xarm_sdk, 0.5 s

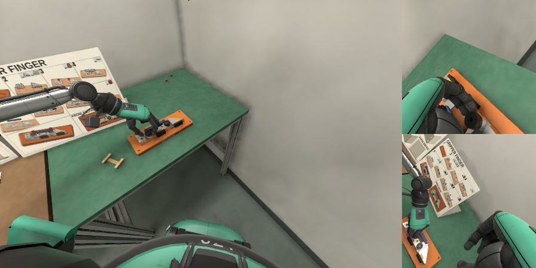R 498 123 427, 0 0 -100, 26 97 0, 8, tips 15 31 125, 15 63 125, 6 43 74, -10 40 66, -21 39 59. L 417 285 56, -1 1 -100, -51 86 1, 29, tips 15 -25 124, 24 -69 125, 6 -69 126, -10 -40 64, -22 -40 58. Base. Camera 127 14 454, 61 12 -78, 17 -99 -2
right.set_servo_cartesian([497.9, 122.8, 426.7, -179.9, -0.1, 165.1])
right.set_gripper_position(67)
right.move_thumb(14.7, 30.8, 124.5)
right.move_index(15.4, 63.2, 125.5)
right.move_middle(6.5, 43.5, 74.1)
right.move_ring(-10.1, 40.4, 66.1)
right.move_little(-21.4, 38.8, 59.3)
left.set_servo_cartesian([416.6, 284.8, 55.6, 179.4, -0.2, -149.5])
left.set_gripper_position(257)
left.move_thumb(15.0, -25.0, 124.2)
left.move_index(23.9, -68.9, 124.9)
left.move_middle(6.0, -69.2, 125.5)
left.move_ring(-10.1, -39.9, 64.4)
left.move_little(-22.0, -39.6, 57.6)
base.move(0.0, 0.0, 0.0)

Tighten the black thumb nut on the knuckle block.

right.set_servo_cartesian([498.2, 122.7, 426.6, -180.0, 0.0, 165.1])
right.set_gripper_position(63)
right.move_thumb(14.6, 30.8, 124.5)
right.move_index(15.3, 63.1, 125.4)
right.move_middle(6.4, 43.4, 74.1)
right.move_ring(-10.2, 40.6, 65.4)
right.move_little(-21.2, 38.8, 59.3)
left.set_servo_cartesian([415.4, 284.1, 56.4, 179.6, 0.3, -100.9])
left.set_gripper_position(259)
left.move_thumb(15.1, -24.8, 124.2)
left.move_index(23.9, -68.6, 125.3)
left.move_middle(6.0, -68.9, 125.5)
left.move_ring(-10.2, -40.4, 65.9)
left.move_little(-20.9, -38.7, 59.9)
